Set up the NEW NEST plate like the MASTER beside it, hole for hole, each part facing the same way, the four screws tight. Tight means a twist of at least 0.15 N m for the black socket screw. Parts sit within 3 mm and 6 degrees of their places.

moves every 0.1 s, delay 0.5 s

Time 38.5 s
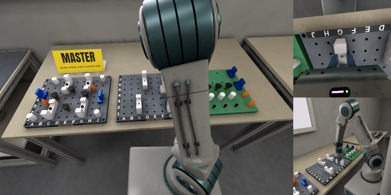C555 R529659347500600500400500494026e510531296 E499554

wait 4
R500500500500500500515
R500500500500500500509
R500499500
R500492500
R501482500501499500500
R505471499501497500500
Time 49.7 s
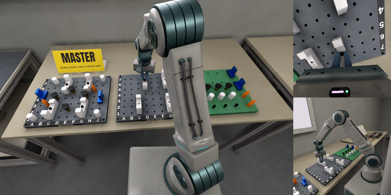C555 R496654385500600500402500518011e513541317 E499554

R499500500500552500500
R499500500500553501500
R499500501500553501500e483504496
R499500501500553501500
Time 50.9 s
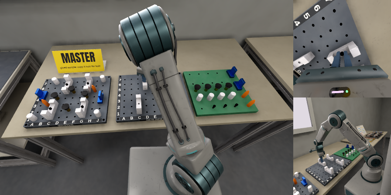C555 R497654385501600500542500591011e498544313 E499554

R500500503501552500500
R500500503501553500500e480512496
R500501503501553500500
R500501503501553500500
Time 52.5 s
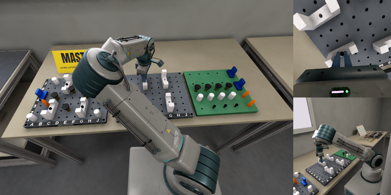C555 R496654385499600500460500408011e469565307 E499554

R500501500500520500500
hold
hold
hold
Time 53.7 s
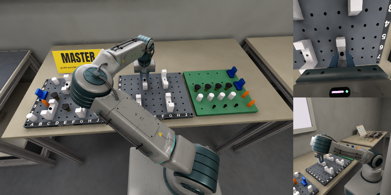C555 R496654385500600500401500489019e462575307 E499554

R501499500501448500500
R500499500500447500500
R500499500500447500500
R500499500500448500500e515485502
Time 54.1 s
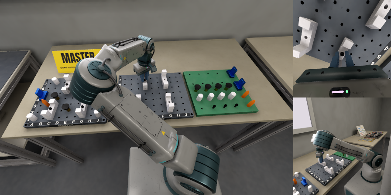C555 R496654385500600500424500435019e466569307 E499554

R500499500501448500500
R500500500501447500500
R500499500500447500500e516487503
R500499500500448499500
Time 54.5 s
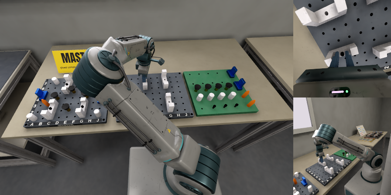C555 R497653385500600500501500400019e474560308 E499554

R500500500501448499500
R501500500500447500500
R501499500500447500500e518490504
R500499501500448500500
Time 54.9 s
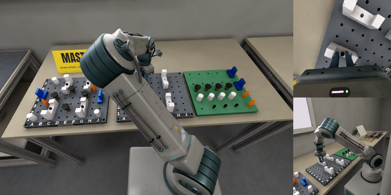C555 R496653385500600500571500429019e480554309 E499554

R500500499500448500500
R500499500501448500500e517492503
R500500500501448500500
R499500500500447500500
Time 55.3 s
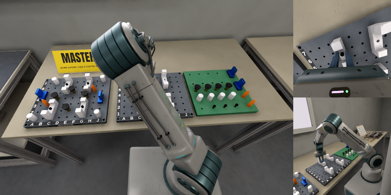C555 R497653385500600500599500490019e486550310 E499554

R501500500500447500500
R501499500501448500500e514494503
R500500500501448500500
R499500500501449499500
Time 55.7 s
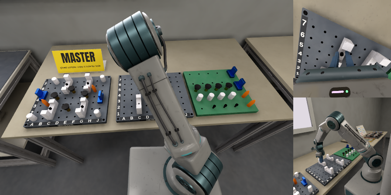C555 R497653385500600500579500562019e494546311 E499554

R500500500500456499500
R500499500500466500481
R500500500
R501500500500502500500
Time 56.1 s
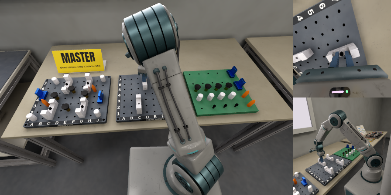C555 R497653385500600500513500599019e501543313 E499554

R500500502500520500500
R500500502500534500500e487503496
R500500502500545500500
R500500501500551500500
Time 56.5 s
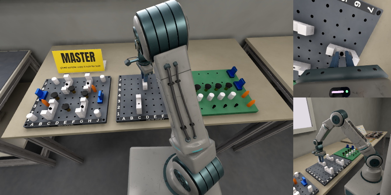C555 R496653385500600500450500587015e507542315 E499554

R500500501500554500500
R500500501500554500500e481506495
R500500501500554500500
R500500501500554500500
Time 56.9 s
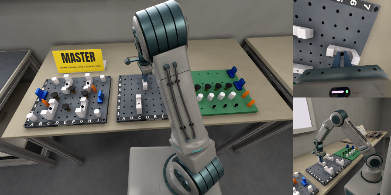C555 R496653385500600499470501595011e505542315 E499554

R500500501500554500500e481508496
R500500501500554500500
R500500501500554500500
R500500501500554500500e480512496
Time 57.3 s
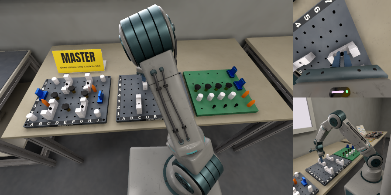C555 R497653385500600500552500585010e496545312 E499554

R500500501500553500500
R500500501500553500500
R500500501500554501500e480514497
R500500501500554500500
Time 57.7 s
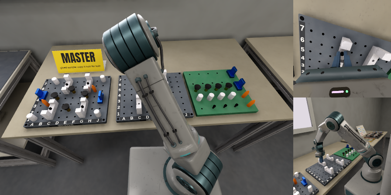C555 R497653385500600500597500524010e489548310 E499554

R500500501500553500500
R500500501500553500500
R500500501500554500500e482517497
R500500501500554500500
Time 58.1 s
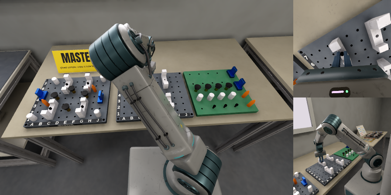C555 R497653385500600500591500458010e483552309 E499554

R500500501500553500500
R500500501500553500500e484519498
R500501501500553500500
R500501501500553500500
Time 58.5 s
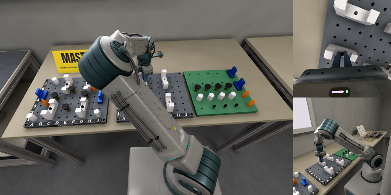C555 R497653385500600500535500406010e476558308 E499554

R500501501500553500500e486519500
R500501501500552500500
R500501501500545500500
R500501501500535500500
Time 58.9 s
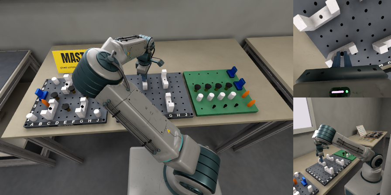C555 R497653385500600500459500409010e469565307 E499554

R500501501500520500500e495509500
hold
hold
R500500500
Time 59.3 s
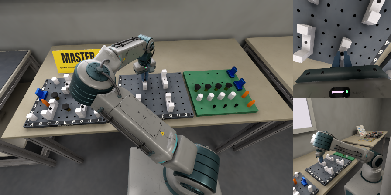C555 R497653385500600500407500462010e464572307 E499554

hold
hold
hold
R500500501500497500515
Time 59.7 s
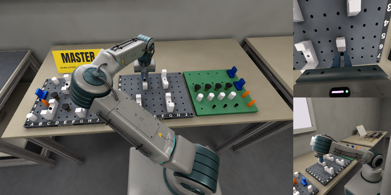C555 R497653385500600500400500494010e462575307 E499554

R500500501500492500509
R500500501500479500500
R500500500500467500500
R501500500500457500500e508487500
R500500500501450500500
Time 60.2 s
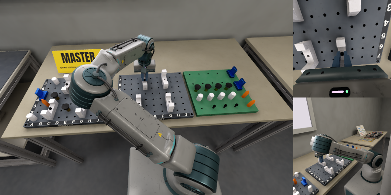C555 R497653385500600500400500494010e462575306 E499554

R500500500501448500500
R500499500500448500500e512484501
R501499500500447500500
R500500500501447500500
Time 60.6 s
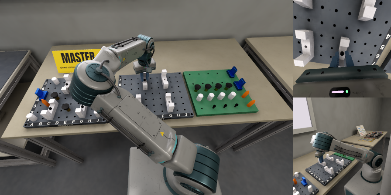C555 R497653385500600500409500459019e464572307 E499554

R500500500501447500500e514485501
R500500500500448500500
R500500500500448499500
R501499500501447500500e516485502
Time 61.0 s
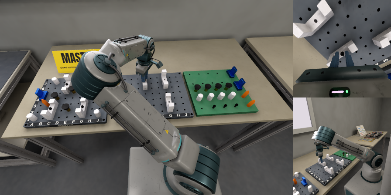C555 R497653385500600500472500404019e470564307 E499554

R500499500501447500500
R500500500500448500500
R500500500500448499500
R500499500500447500500e517489503
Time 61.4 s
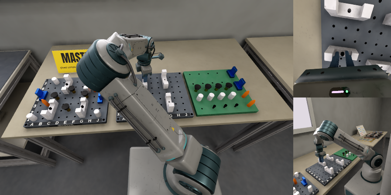C555 R497653385500600500538500408019e475559308 E499554

R500499500500447500500
R500500500501448500500
R500500500501448500500
R500500500500448500500e516493503
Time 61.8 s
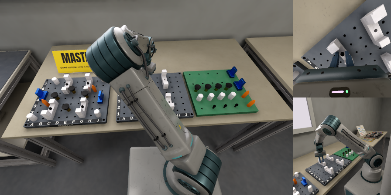C555 R497654385500600500595500470019e484551309 E499554

R500500500500447499500
R500500500501447499500
R501499500501448500500
R501499500500448500500e515494504
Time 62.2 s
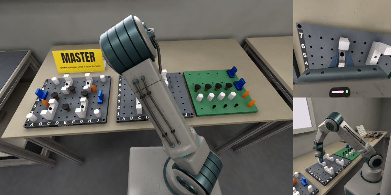C555 R496653385500600500593500537019e490548311 E499554

R500500500500448500500
R499500500500449500500
R501500500500456500500
R501500500501466500481
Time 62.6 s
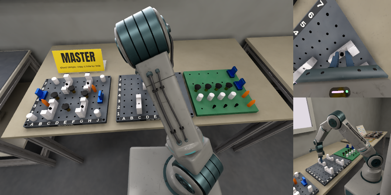C555 R496653385500600500531500595019e499544313 E499554

hold
R500500500500502500500
R499500501500520500500e491503498
R499500501500534500500
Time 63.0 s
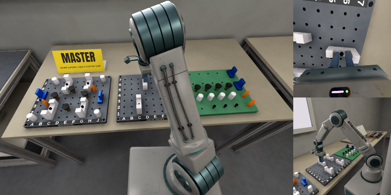C555 R496653385500600500467500594019e504543314 E499554

R499500501500544500500
R499500501500551501500e483504496
R499500501500553501500
R499500501500554500500
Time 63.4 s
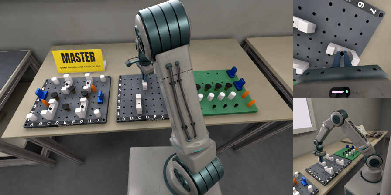C555 R497654385500600500453500588011e507542315 E499554

R499500502500554500500
R499500502500554500500e481508496
R499500502500554501500
R499500502500554501500e480510495
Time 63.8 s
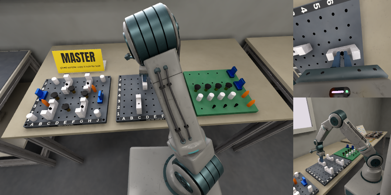C555 R497654385500600500516500599011e501543314 E499554

R499500502500553500500
R500500502500553500500
R500500502501554500500
R500500502501554500500e480513496
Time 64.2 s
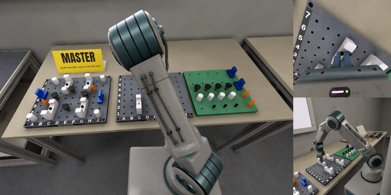C555 R497654385500600499581500559010e494546312 E499554

R500500502500554500500
R500500502500554500500
R501500502500554500500e481515497
R501500502500554500500
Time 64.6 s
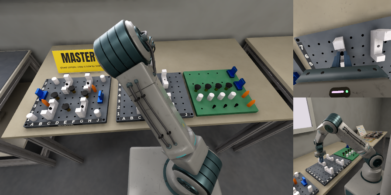C555 R497653385500600499599500486010e487550310 E499554

R501500501500554500500
R501500501500554500500e482518497
R501500501500554500500
R501500501500553499500
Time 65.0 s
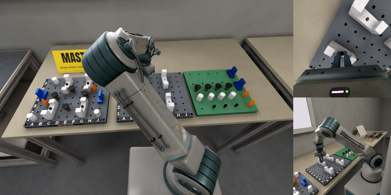C555 R496653385500600499561500421010e479555309 E499554

R501500500500553499500e485519498
R501500500500553500500
R501500500500553500500e487519500
R501500500499552500500
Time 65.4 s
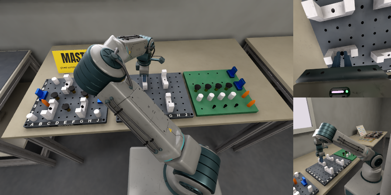C555 R496653385499600500487500401010e472561307 E499554

R501500500499545500500
R501500499500534500500e492513500
R501500499500519500500
hold
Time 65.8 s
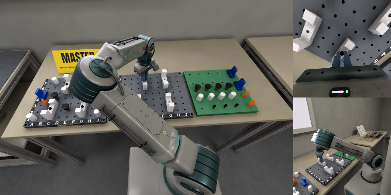C555 R497653385500600500421500438010e466568306 E499554

hold
hold
R500500499500497500514
R500500499500491500509
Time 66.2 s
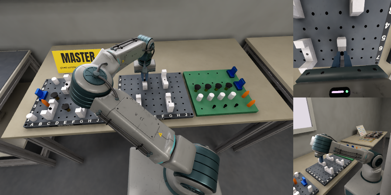C555 R497653385500600500400500492010e462575306 E499554

R500500500500479500500
R501500500500466499500
R501500500500456499500e509487501
R500500500500450500500
R500500500500448500500e511485501
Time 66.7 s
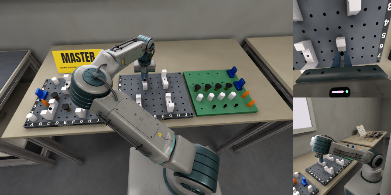C555 R496653385500600501400500492025e462575306 E499554

R500499500501448500500
R500499500501448500500
R500500500500447500500e514484502
R500500500500447500500
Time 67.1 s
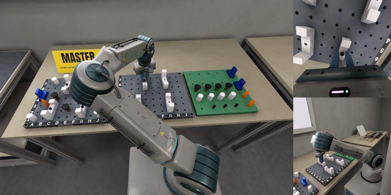C555 R497653385500600500413500450019e464571307 E499554

R500500500500447500500
R501499500501448500500e515485502
R500499500501448500500
R499500500500447499500
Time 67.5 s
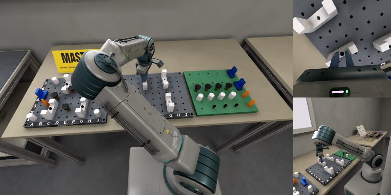C555 R497653385500600500481500402019e471562307 E499554

R500500500500447499500
R501500500500448500500e517489503
R500499500500448500500
R500499501501448500500
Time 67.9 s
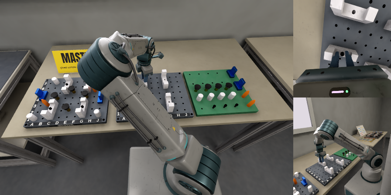C555 R497654385500600500547500412019e476557308 E499554

R500499500501447500500
R501500500500447500500e516491504
R500500500500448500500
R500500500500448499500
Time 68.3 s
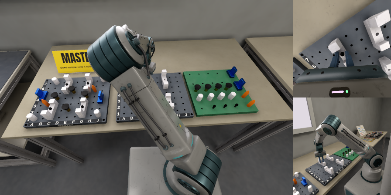C555 R497654385500600500596500470019e483552309 E499554

R501499500501448499500
R500500500501447500500e516494504
R500500500500447500500
R500500500500448500500
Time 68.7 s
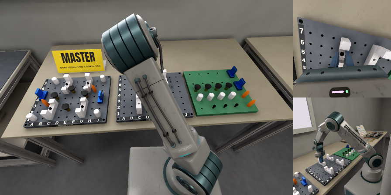C555 R497653385500600500589500546019e491547311 E499554

R500500500500449500500
R500500500500456500500e511497503
R500499500501467500481
hold
